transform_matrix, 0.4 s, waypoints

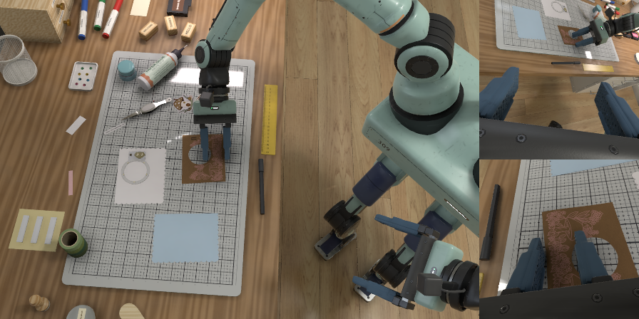R 340 -356 774, 49 62 -61, 78 -62 0, 38. L 338 39 1011, 17 -81 -56, -84 -41 35, 94. Camera 661 51 1771, -31 -32 -89, -75 66 3
right matrix: 0.383 0.783 0.491 0.340 0.480 -0.623 0.618 -0.356 0.789 -0.001 -0.614 0.774; gripper: 0.038
left matrix: 0.513 -0.841 0.170 0.338 -0.409 -0.414 -0.813 0.039 0.754 0.347 -0.557 1.011; gripper: 0.094

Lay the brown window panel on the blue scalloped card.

right matrix: 0.411 0.743 0.528 0.341 0.456 -0.669 0.586 -0.356 0.789 0.000 -0.614 0.781
